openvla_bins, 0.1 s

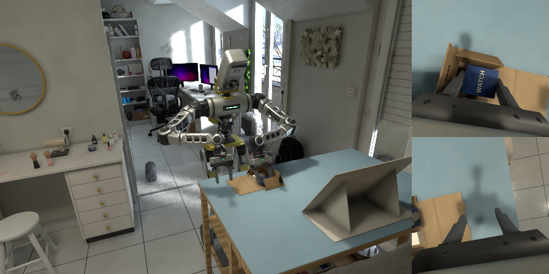R 93 216 1290, 15 99 2, -94 15 -32, 64. L 314 227 1345, 21 97 -10, -93 17 -31, 66. Base. Camera 724, -6 -93 -35

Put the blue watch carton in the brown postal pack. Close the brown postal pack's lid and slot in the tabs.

128 128 128 128 128 128 140 128 128 128 128 128 128 187 128 128 128
